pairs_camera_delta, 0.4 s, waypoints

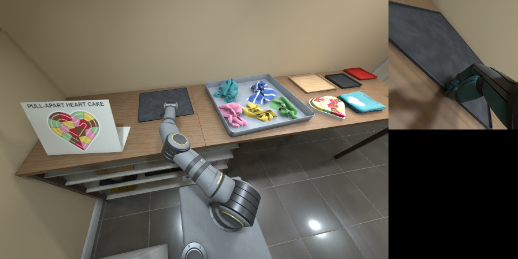R -159 -95 919, -1 59 81, -18 -79 58, 2, tips 12 32 105, 18 46 106, 3 47 106. Base. Head -10 52. Camera 682, 0 -62 -79

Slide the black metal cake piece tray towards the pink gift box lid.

position x=+0 y=+1 z=+1 grip=+12 thumb thumb_x=+0 thumb_y=-5 thumb_z=+0 index index_x=+0 index_y=+9 index_z=-1 middle middle_x=+0 middle_y=+4 middle_z=+0 | base forward=+0 left=+0 turn_left=+0.0
